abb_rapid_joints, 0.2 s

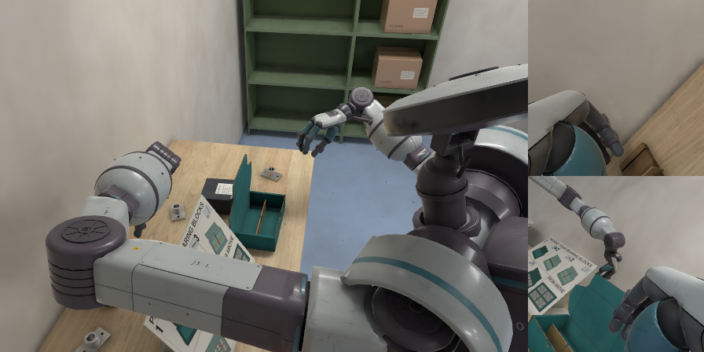R joints 30 46 16 93 111 -86 -60, 608 -445 226, 17 53 -83, 38 74 56, 28, tips 21 34 153, 30 82 155, 6 82 154. L joints 113 28 -107 86 57 -90 84, 824 165 190, -17 29 -94, -89 -46 2, 28, tips 22 -33 153, 30 -82 155, 5 -82 155. Torso joints 502. Base. Camera 8 563 1018, 49 -62 -61, -79 -62 -1
T_ROB_R: MoveAbsJ [29.6,45.7,16.4,93.0,110.8,-86.3,-59.6], vmax, fine, tool0;
T_ROB_R: g_MoveTo 27.9;
T_ROB_R: Set_thumb [21.3,34.1,153.0];
T_ROB_R: Set_index [29.8,82.4,154.5];
T_ROB_R: Set_middle [6.2,82.3,154.4];
T_ROB_L: MoveAbsJ [113.4,28.0,-107.4,86.4,56.5,-90.0,83.8], vmax, fine, tool0;
T_ROB_L: g_MoveTo 28.4;
T_ROB_L: Set_thumb [21.7,-33.4,152.8];
T_ROB_L: Set_index [30.1,-82.2,154.7];
T_ROB_L: Set_middle [5.4,-82.4,154.6];
Set_torso [501.7];
Set_base [0.0,0.0,0.0];

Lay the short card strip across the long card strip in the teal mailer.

T_ROB_R: MoveAbsJ [29.6,45.7,16.4,92.9,110.9,-86.4,-59.5], vmax, fine, tool0;
T_ROB_R: g_MoveTo 27.8;
T_ROB_R: Set_thumb [21.2,34.4,153.1];
T_ROB_R: Set_index [29.7,82.5,154.5];
T_ROB_R: Set_middle [6.2,81.8,154.6];
T_ROB_L: MoveAbsJ [110.6,28.7,-109.0,83.1,53.7,-85.2,83.2], vmax, fine, tool0;
T_ROB_L: g_MoveTo 28.5;
T_ROB_L: Set_thumb [21.8,-33.3,152.8];
Set_base [0.0,0.2,0.0];
